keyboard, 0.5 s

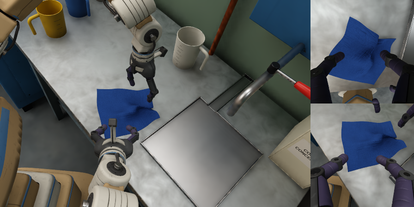R -40 622 303, -3 61 79, 100 0 3, 53, tips 0 -35 146, 0 34 146. L 26 622 443, 3 100 -8, 67 -8 -74, 68, tips 0 42 146, 0 -42 147. Camera 1490, 10 84 53, 99 -12 0

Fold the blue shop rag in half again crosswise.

R> x1 L> d17 f22 s23 i7 e23 l6
